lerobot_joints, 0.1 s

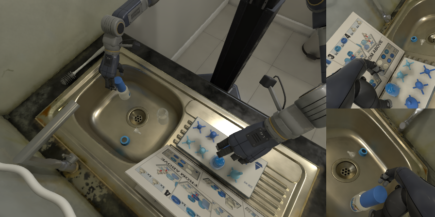R joints 57 48 -71 81 49 -62 -8, 567 -277 153, -2 -3 -100, 94 34 -3, 64, tips 15 7 124, 24 87 125, 6 86 125, -10 40 66, -21 39 60. L joints 52 56 -52 95 56 -87 -6, 541 259 308, 0 0 -100, -90 43 0, 56, tips 15 -11 125, 24 -82 126, 6 -82 125, -10 -40 66, -22 -39 59. Torso joints 637. Base. Camera 748 197 835, -28 -30 -91, -66 75 -4
{"right_j1.pos": 57.3, "right_j2.pos": 48.1, "right_j3.pos": -71.2, "right_j4.pos": 80.7, "right_j5.pos": 48.9, "right_j6.pos": -62.2, "right_j7.pos": -8.1, "right_grip.pos": 67, "right_thumb_x.pos": 14.9, "right_thumb_y.pos": 7.3, "right_thumb_z.pos": 124.1, "right_index_x.pos": 23.6, "right_index_y.pos": 86.5, "right_index_z.pos": 125.0, "right_middle_x.pos": 5.9, "right_middle_y.pos": 86.2, "right_middle_z.pos": 125.2, "right_ring_x.pos": -10.0, "right_ring_y.pos": 40.0, "right_ring_z.pos": 66.1, "right_little_x.pos": -21.1, "right_little_y.pos": 38.9, "right_little_z.pos": 59.6, "left_j1.pos": 52.3, "left_j2.pos": 55.8, "left_j3.pos": -51.6, "left_j4.pos": 94.5, "left_j5.pos": 55.7, "left_j6.pos": -86.7, "left_j7.pos": -6.1, "left_grip.pos": 59, "left_thumb_x.pos": 15.3, "left_thumb_y.pos": -10.8, "left_thumb_z.pos": 124.8, "left_index_x.pos": 24.1, "left_index_y.pos": -82.1, "left_index_z.pos": 125.7, "left_middle_x.pos": 6.3, "left_middle_y.pos": -82.4, "left_middle_z.pos": 125.4, "left_ring_x.pos": -10.0, "left_ring_y.pos": -40.3, "left_ring_z.pos": 66.1, "left_little_x.pos": -21.6, "left_little_y.pos": -39.3, "left_little_z.pos": 59.3, "t1.pos": 636.5, "forward.pos": 0.0, "left.pos": 0.0, "turn_left.pos": 0.0}

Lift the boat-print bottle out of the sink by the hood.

{"right_j1.pos": 57.4, "right_j2.pos": 47.4, "right_j3.pos": -71.5, "right_j4.pos": 79.9, "right_j5.pos": 48.5, "right_j6.pos": -61.1, "right_j7.pos": -8.6, "right_grip.pos": 67, "right_thumb_x.pos": 14.8, "right_thumb_y.pos": 7.7, "right_thumb_z.pos": 124.1, "right_index_x.pos": 23.6, "right_index_y.pos": 86.3, "right_index_z.pos": 125.0, "right_middle_x.pos": 5.9, "right_middle_y.pos": 86.1, "right_middle_z.pos": 125.1, "right_ring_x.pos": -10.0, "right_ring_y.pos": 40.0, "right_ring_z.pos": 66.3, "right_little_x.pos": -21.6, "right_little_y.pos": 38.9, "right_little_z.pos": 59.9, "left_j1.pos": 52.3, "left_j2.pos": 55.8, "left_j3.pos": -51.6, "left_j4.pos": 94.6, "left_j5.pos": 55.7, "left_j6.pos": -86.7, "left_j7.pos": -6.1, "left_grip.pos": 59, "left_thumb_x.pos": 15.4, "left_thumb_y.pos": -10.5, "left_thumb_z.pos": 124.8, "left_index_x.pos": 24.1, "left_index_y.pos": -82.3, "left_index_z.pos": 125.7, "left_middle_x.pos": 6.3, "left_middle_y.pos": -82.6, "left_middle_z.pos": 125.4, "left_ring_x.pos": -10.0, "left_ring_y.pos": -39.9, "left_ring_z.pos": 65.6, "left_little_x.pos": -21.3, "left_little_y.pos": -39.3, "left_little_z.pos": 59.4, "t1.pos": 636.7, "forward.pos": -0.1, "left.pos": -0.1, "turn_left.pos": 0.0}
